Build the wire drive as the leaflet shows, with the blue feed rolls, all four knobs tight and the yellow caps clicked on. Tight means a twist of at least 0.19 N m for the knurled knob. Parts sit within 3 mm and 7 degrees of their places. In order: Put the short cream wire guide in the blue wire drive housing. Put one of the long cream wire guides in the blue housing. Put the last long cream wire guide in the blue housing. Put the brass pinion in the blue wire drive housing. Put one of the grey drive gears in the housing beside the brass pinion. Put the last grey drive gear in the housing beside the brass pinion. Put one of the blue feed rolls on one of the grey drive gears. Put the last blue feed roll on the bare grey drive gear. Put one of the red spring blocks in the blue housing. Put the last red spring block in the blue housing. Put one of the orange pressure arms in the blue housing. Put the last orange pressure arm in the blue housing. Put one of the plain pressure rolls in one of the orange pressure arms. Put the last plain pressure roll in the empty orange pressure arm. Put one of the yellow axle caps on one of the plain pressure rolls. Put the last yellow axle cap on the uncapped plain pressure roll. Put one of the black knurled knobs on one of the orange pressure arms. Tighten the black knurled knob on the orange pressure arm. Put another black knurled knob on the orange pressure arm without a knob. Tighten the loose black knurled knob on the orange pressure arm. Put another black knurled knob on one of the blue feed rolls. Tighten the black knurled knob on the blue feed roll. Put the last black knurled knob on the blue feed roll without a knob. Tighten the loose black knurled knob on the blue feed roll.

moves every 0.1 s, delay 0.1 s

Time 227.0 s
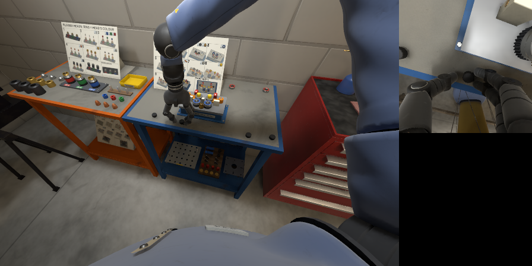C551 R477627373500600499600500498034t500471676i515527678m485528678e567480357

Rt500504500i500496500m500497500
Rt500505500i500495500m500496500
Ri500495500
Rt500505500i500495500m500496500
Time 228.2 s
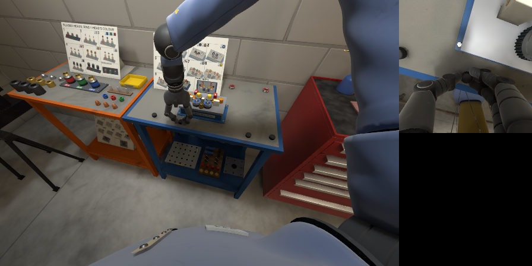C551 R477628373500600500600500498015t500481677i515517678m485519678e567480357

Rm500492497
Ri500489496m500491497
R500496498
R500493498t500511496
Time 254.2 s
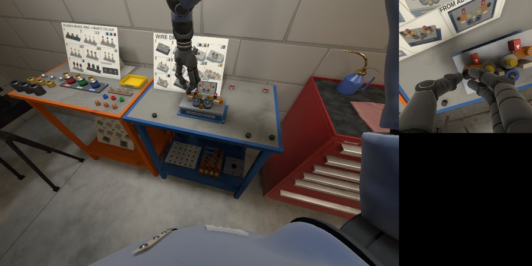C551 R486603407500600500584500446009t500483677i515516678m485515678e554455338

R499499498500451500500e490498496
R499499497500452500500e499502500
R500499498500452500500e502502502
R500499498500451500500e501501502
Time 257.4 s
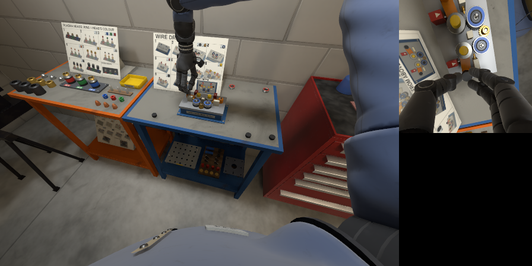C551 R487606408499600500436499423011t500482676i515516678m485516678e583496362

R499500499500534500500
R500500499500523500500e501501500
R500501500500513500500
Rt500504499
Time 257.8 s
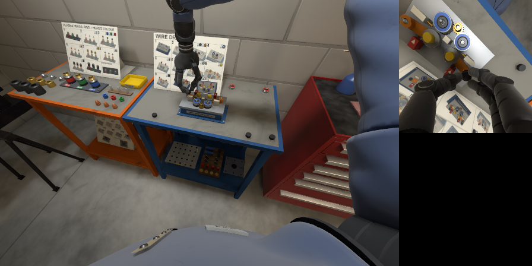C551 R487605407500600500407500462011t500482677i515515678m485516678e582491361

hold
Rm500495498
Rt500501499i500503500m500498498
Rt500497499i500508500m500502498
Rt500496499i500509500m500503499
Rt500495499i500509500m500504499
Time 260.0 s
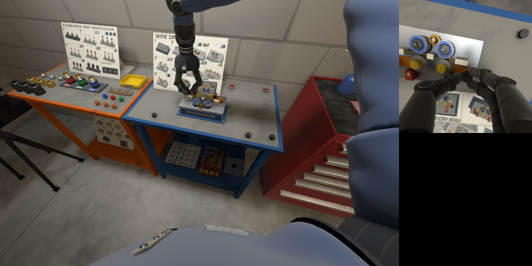C551 R487607407500600500401500515010t500483676i515517677m485514677e582491361

R498498497500536500500m500483493
R499498498500532500500
R499498499500525500500e500502501
R499498499500515500500
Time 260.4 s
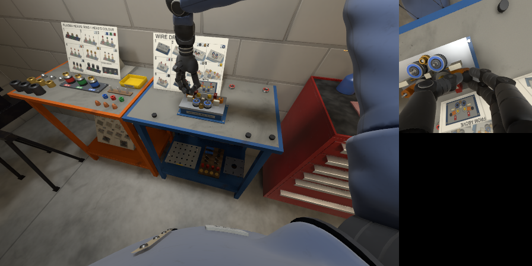C551 R487608406500600500424500565010t500483676i515516677m485515677e582492361

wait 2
Rt500520491i500487495m500485494
R499498499500501500500t500508497i500495498m500494498
Rt500499500i500501500m500501500
Rt500498500i500502500m500502500
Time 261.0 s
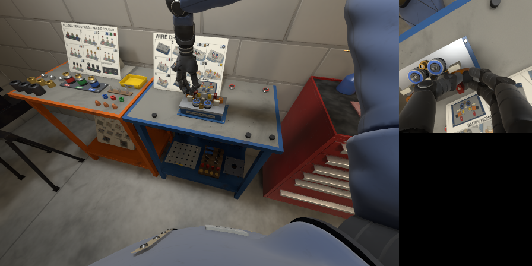C551 R487608406500600500429500571011t500483676i515516677m485516678e582491360

Rt500497500i500503500m500503500
Ri500503500
Rt500498500
hold
R499498499500499500500
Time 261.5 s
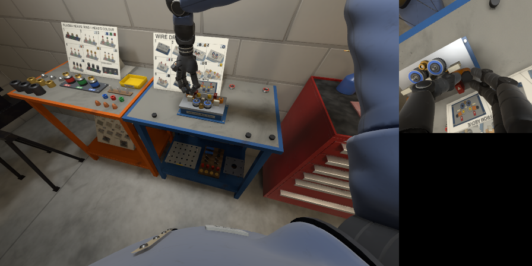C551 R487607406500600500430500571018t500479676i515520678m485520678e582491360

R498496499500488500500e496495498
R498494499500474500500e494490496
R498495499500464500500m500501500e493488495
R499498499500459500500t500499500m500502500e493489496
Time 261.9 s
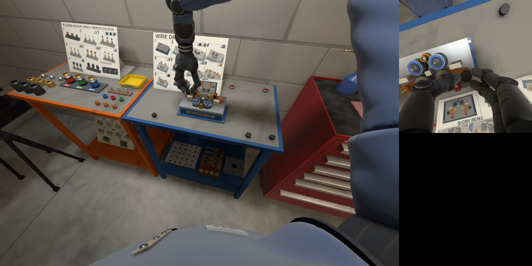C551 R487606406500600500414500552019t500478676i515521678m485520678e581488359

R499499500500457500500i500501500
R499498500500458500500t500499500
R499501500500461500500e493491496
R500503501501465500500t500503500i500498500m500497500
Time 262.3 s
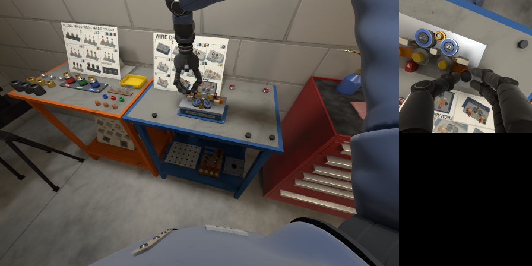C551 R487606407500600500400500493021t500477676i515521678m485521678e578483357

R500502501501478500500t500504500i500496500m500495500
Rt500504500
R500499499500499500500t500499500i500496500m500495500
R500499499500501500500t500499500i500501500m500495500
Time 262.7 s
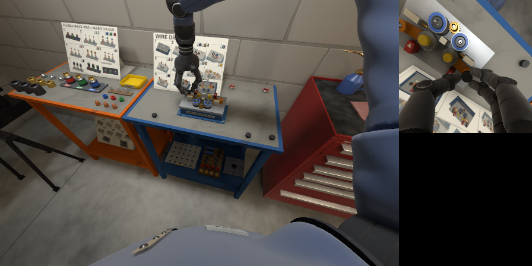C551 R487607407500600500406500467016t500480677i515519678m485518678e577481356

R500499499500508500500t500504499i500498499m500498499
R500499499500517500500t500514495i500490496m500491496
R500499498500527500500t500519492i500485495m500487494e503510505
R499499498500533500500t500519491i500484494m500485493
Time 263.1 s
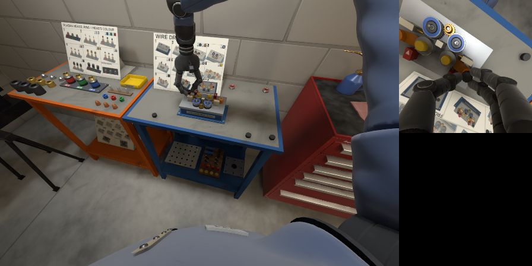C551 R487608407500600500401500483012t500482676i515518677m485516678e578482357

R499499498500536499500t500518492m500485494
R499499498500537500500t500520490i500485494m500482492e503514507
R499499499500538500500t500523489i500484493m500480491
R499499499500537500500
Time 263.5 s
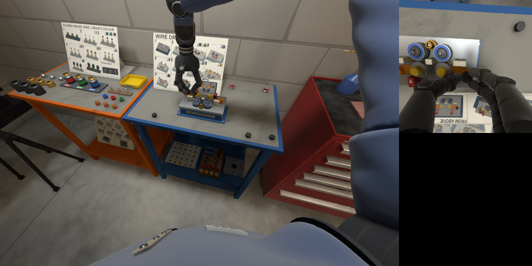C551 R487608407500600500406500534011t500483675i515516677m485516678e580487359

R499498499500532499500e502511505
R499498500500526499500i500485494m500479491
R499498501500516500500i500488495m500477490
R500498501500507500500
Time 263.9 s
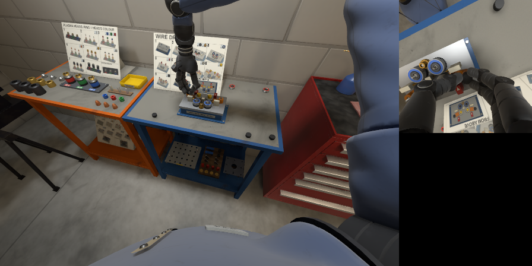C551 R487608406500600500428501569009t500483675i515512676m485518678e581491361

hold
R501498502
Rt500518492i500493497m500481493
Rt500507497i500497499m500492498
Rt500499500i500501500m500501500
Rt500498500i500502500m500502500
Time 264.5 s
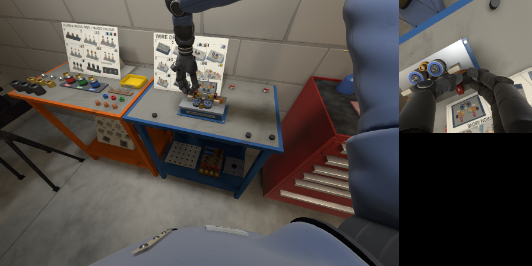C551 R487608406500600500430501571010t500482676i515512676m485518678e582491361

hold
hold
Ri500498499
hold
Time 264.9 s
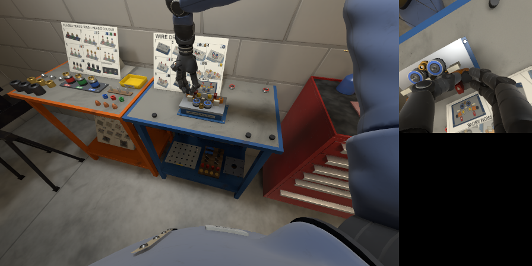C551 R487607407500600500430500572016t500479676i515517677m485520678e582491361

Ri500497498
Rt500502499i500496498
hold
Rt500500499i500497498m500501500
hold
R500498499501498500500
R499496499501487500500e497495498
R499494499500473500500i500496499e494489496
R498494500500463500500e493487495
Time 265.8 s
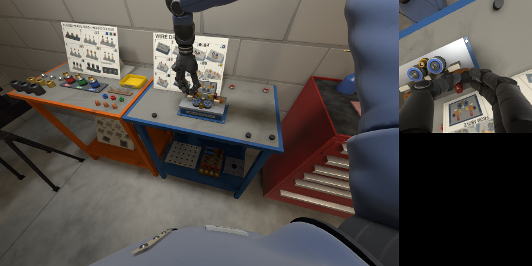C551 R487607406500600500422500563018t500478675i515517676m485521678e581490360

R499496500500459500500e493488495
R499498499500457500500e493489495
R500499499500457500500i500497499
R500501500500461500500
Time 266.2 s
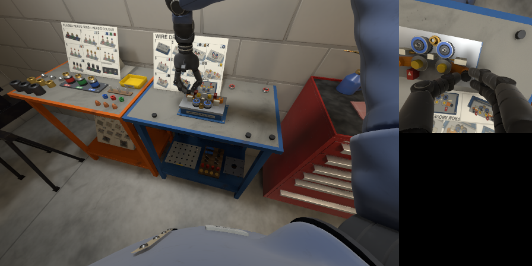C551 R486606407500600500400500507016t500479675i515515675m485521678e579484358

R501503501501466500500t500497501i500504502m500496500e494493497
R501503501501478500500i500505502m500495500
R500502500500492500500m500495500
R500500500500507500500i500502501m500498500
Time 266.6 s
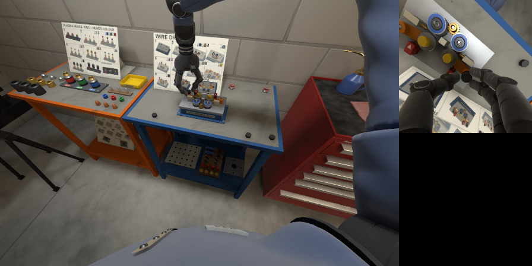C551 R487607407500600500406500467020t500477676i515519677m485518678e577480356

R500499499500518500500t500507498i500495499m500494498
R500499498500527500500t500517494i500487496m500486495
R500499498500531500500t500524489i500480492m500480491e504511506
R500499498500523499500t500520491
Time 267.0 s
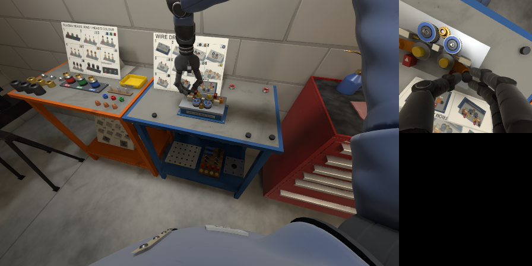C551 R487608407500600500400500495012t500482675i515518677m485515678e578483357

Rt500520491i500481492m500481492
Ri500482493
hold
R499498499500502500500
R500498499500514500500
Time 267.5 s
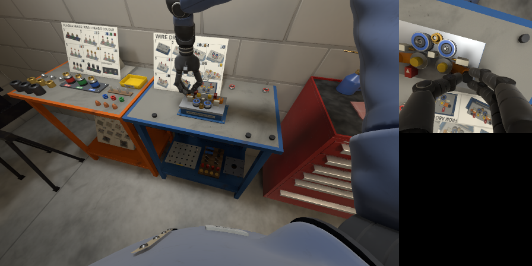C551 R487608407500600500400500509010t500483674i515516677m485515677e579485358

R500498498500526500500
R500498499501522500500
hold
R500498500500503499500i500486494m500479491
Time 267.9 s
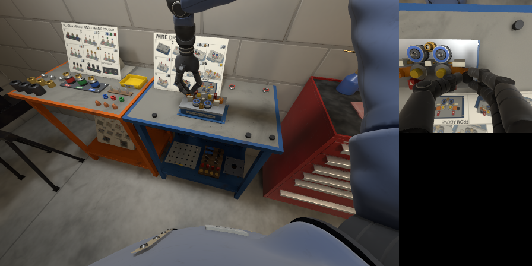C551 R487608406500600500406500533010t500483674i515514676m485516678e581488359

hold
hold
R500498500500516500500e501505502
R500498499500529500500
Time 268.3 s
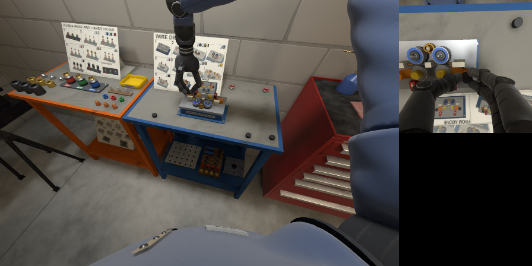C551 R487608406500600500406500534010t500483674i515514676m485517678e581488359

R500498500500523500500
R500498501i500489495m500475489
hold
Ri500492496
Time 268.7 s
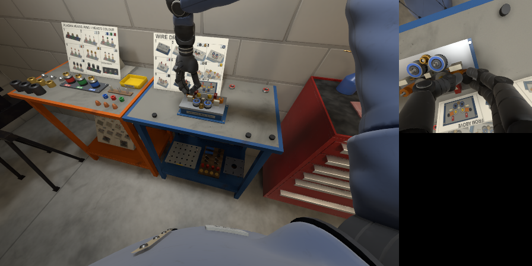C551 R487608406500600500418500558010t500482675i515511676m485519678e582490360

R501498501500503499500
R501498501500510499500
R501498501500517500500e501504502
R501498501500513500500t500521491i500492497m500473489
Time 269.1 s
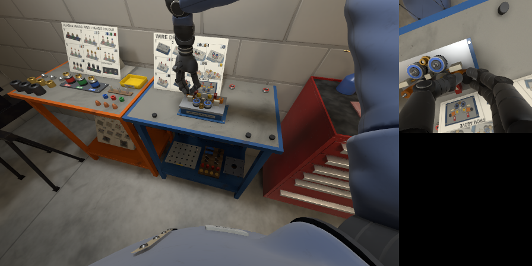C551 R487608406500600500422500563009t500483674i515510676m485519678e581491361

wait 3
Rt500516493i500495498m500479492
Rt500505498i500498499m500492498
Rt500499500i500501500m500501500
Rt500498500i500502500m500502500
hold
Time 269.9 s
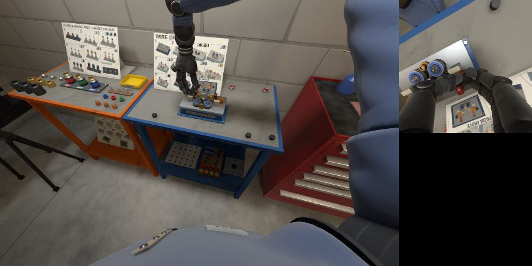C551 R487608406500600500429500570011t500482675i515510676m485521679e582491361

hold
R501498502501501500500i500502500
hold
hold
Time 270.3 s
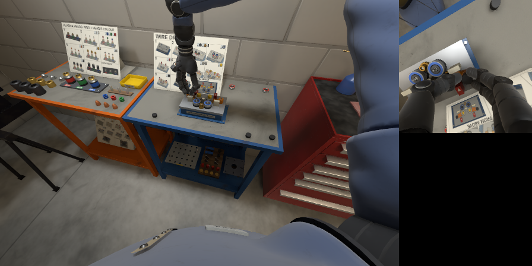C551 R487608406500600500429500571013t500481675i515510676m485522679e582491361

R502493502m500499499
R502488502i500503500
R500483501500499500500m500498499
R496482499500496500500t500501500m500499500
